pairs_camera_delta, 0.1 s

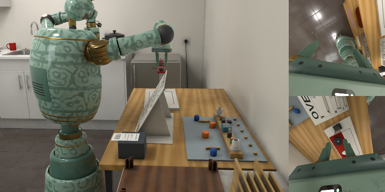R 104 -190 1772, 2 96 28, -96 -6 28, 39. L -348 -339 2007, 2 96 28, 71 19 -68, 110. Base. Camera 609, -2 -96 -28

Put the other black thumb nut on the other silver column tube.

R: position x=+18 y=-14 z=-34 rotation rx=-1.0 ry=-3.5 rz=-1.5 | L: position x=+0 y=+0 z=+0
